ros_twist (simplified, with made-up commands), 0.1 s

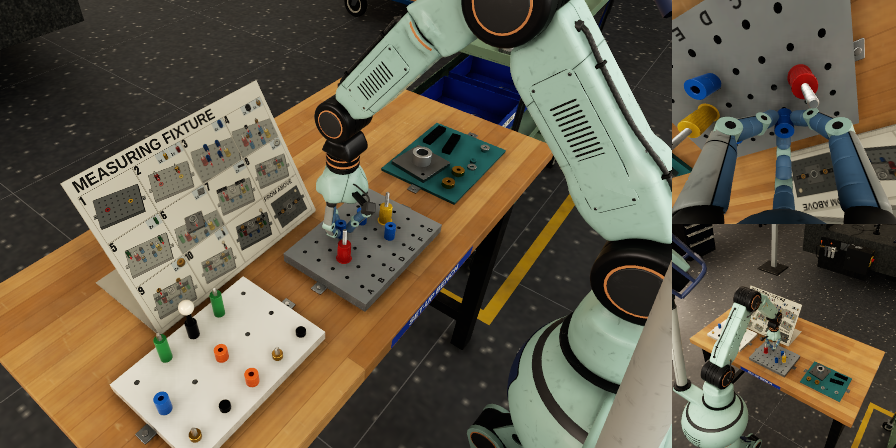R 467 11 902, 0 0 -100, 77 63 0, 16, tips 0 -15 146, 14 9 146, -15 8 146. Base. Camera 4 610 1619, 45 -57 -69, -78 -63 1

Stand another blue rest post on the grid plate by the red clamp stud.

twist: {linear: {x: 0.000, y: 0.000, z: -0.011}, angular: {x: 0.00, y: 0.00, z: 0.00}}
gripper: {position: 0.002}
thumb: {thumb_x: 0.000, thumb_y: 0.000, thumb_z: 0.000}
index: {index_x: 0.000, index_y: 0.000, index_z: 0.000}
middle: {middle_x: 0.000, middle_y: 0.000, middle_z: 0.000}
cmd_vel: {linear: {x: 0.000, y: 0.000}, angular: {z: 0.00}}
